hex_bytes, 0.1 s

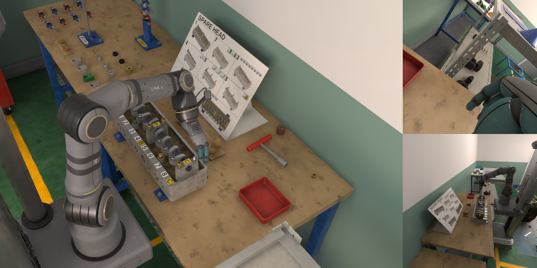R 15 906 805, 6 100 3, 36 1 -93, 29, tips 13 11 105, 13 68 106, 6 37 63. Base. Camera 1101, 1 72 70, 100 -2 0

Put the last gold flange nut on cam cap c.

90086986380D841750A34800800800800800800800800800800800800
